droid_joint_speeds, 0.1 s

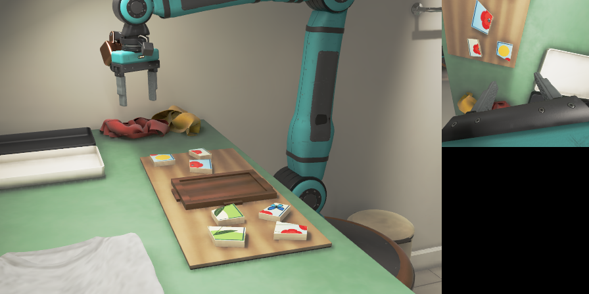R joints -27 -12 110 0 82 70, 479 216 174, 0 0 -100, 67 74 0, 77. Camera 146 1482 459, 9 -95 -31, -100 -10 -1

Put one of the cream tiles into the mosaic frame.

[-0.20, -0.14, 0.28, -0.02, -0.14, 0.89, 0.30]
